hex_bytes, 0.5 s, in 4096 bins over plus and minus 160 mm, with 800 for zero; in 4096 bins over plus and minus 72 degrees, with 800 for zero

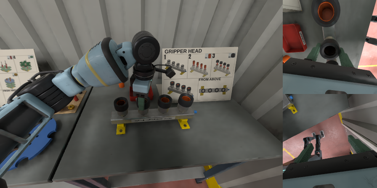R 419 126 72, 0 100 0, 99 0 -12, 110. L 8 294 287, -1 100 0, -22 0 -97, 56. Base. Head 7 41. Camera 436, 0 66 75, 100 0 0

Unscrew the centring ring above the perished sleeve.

8008008008008008000008007FF8007F78003418E9800800800800800
